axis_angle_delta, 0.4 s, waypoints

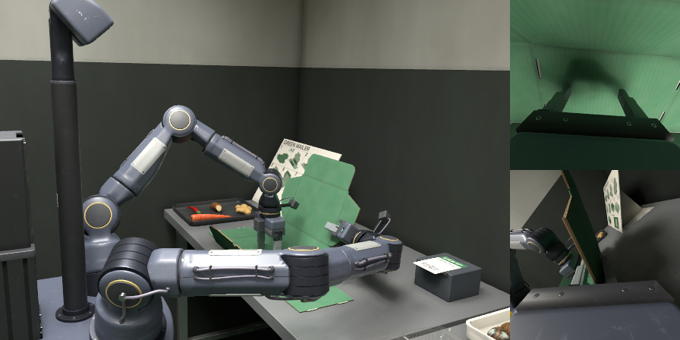R 653 -50 124, 2 100 -5, 80 -4 -60, 24. L 532 104 15, 0 0 -100, 0 -100 0, 90. Base. Camera -122 -1105 559, 44 88 -20, 90 -44 2

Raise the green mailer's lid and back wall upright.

right position: -3.4 -0.1 0.2; rotation: -0.02 -1.00 0.09 31.0; gripper: 0.2
left position: -0.1 0.0 -0.7; rotation: -0.54 0.84 -0.07 0.5
base: 0.0 0.0 0.1
